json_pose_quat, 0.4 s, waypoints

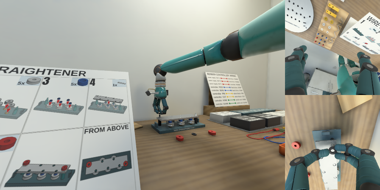R 500 -476 79, 0 -1 -100, 92 -40 0, 11, tips 0 -16 129, 12 13 131, -12 12 131. L 487 283 377, 0 0 -100, 0 -100 0, 126, tips 0 75 145, 12 -74 147, -12 -74 147. Base. Head -41 2. Camera 175 -60 202, 75 -66 -4, -66 -75 0
{"right": {"position": [0.500, -0.476, 0.079], "rotation": [0.004, 0.837, 0.548, -0.004], "gripper": 0.011, "thumb": [0.000, -0.016, 0.129], "index": [0.012, 0.013, 0.131], "middle": [-0.012, 0.012, 0.131]}, "left": {"position": [0.487, 0.283, 0.377], "rotation": [0.000, -1.000, -0.001, 0.001], "gripper": 0.126, "thumb": [0.000, 0.075, 0.145], "index": [0.012, -0.074, 0.147], "middle": [-0.012, -0.074, 0.147]}, "base": [0.000, 0.000, 0.000], "head": [-0.721, 0.037]}

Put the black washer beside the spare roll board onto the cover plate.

{"right": {"position": [0.501, -0.473, 0.071], "gripper": 0.000, "thumb": [0.000, -0.013, 0.128], "index": [0.012, 0.010, 0.129], "middle": [-0.012, 0.010, 0.130]}, "head": [-0.720, 0.037]}
